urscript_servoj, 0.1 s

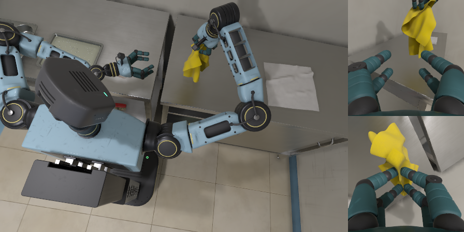R joints -45 114 73 100 -72 91 160, 487 -303 1182, 31 14 -94, 52 80 29, 0, tips 18 -18 129, 19 -2 128, -19 2 132, -19 -13 131. L joints 104 35 -122 130 -37 -37 -142, 425 -95 1078, 47 -88 -7, -88 -47 0, 49, tips 19 33 131, 19 -33 131, -19 -33 131, -19 33 131. Torso joints 694. Camera -83 -220 1822, 36 -3 -93, 16 -98 9
servoj([-0.7859, 1.9935, 1.2764, 1.7481, -1.2488, 1.5949, 2.7888]) # right
rq_move(255) # right
set_thumb([0.018, -0.018, 0.129]) # right
set_index([0.019, -0.002, 0.128]) # right
set_middle([-0.019, 0.002, 0.132]) # right
set_ring([-0.019, -0.013, 0.131]) # right
servoj([1.8216, 0.6167, -2.1244, 2.2703, -0.6388, -0.6398, -2.4703]) # left
rq_move(142) # left
set_thumb([0.019, 0.033, 0.131]) # left
set_index([0.019, -0.033, 0.131]) # left
set_middle([-0.019, -0.033, 0.131]) # left
set_ring([-0.019, 0.033, 0.131]) # left
set_torso([0.694])

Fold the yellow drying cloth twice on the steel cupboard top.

servoj([-0.7858, 1.9934, 1.2764, 1.7475, -1.2488, 1.5950, 2.7900]) # right
set_thumb([0.018, -0.002, 0.123]) # right
set_index([0.019, -0.023, 0.113]) # right
set_middle([-0.019, -0.028, 0.110]) # right
set_ring([-0.019, 0.017, 0.114]) # right
